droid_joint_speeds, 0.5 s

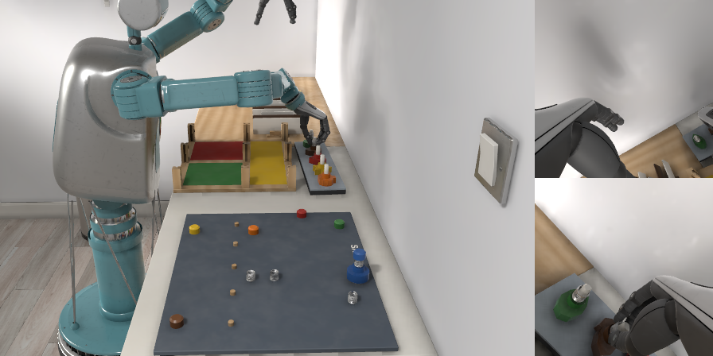R joints 111 22 -104 90 57 -71 84, 643 -93 64, 3 -1 -100, 99 -13 3, 10, tips 15 36 124, 21 61 125, 4 60 125. L joints 127 12 -55 73 66 -115 51, 562 81 413, 0 0 -100, -100 0 0, 96, tips 15 12 123, 21 -106 124, 4 -106 125. Torso joints 184. Base. Camera 103 -1614 652, 23 88 -41, 97 -25 0

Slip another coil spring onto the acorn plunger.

[-0.01, 0.00, 0.00, 0.00, -0.01, 0.00, 0.00, 0.84, 0.000, -0.021, 0.005, 0.001, 0.014, 0.002, -0.001, 0.012, 0.002, 0.00, 0.00, 0.00, 0.00, 0.00, 0.00, 0.00, 0.00, 0.000, 0.000, 0.000, 0.000, 0.000, 0.000, 0.000, 0.000, 0.000, 0.000, 0.000, 0.000, 0.000]
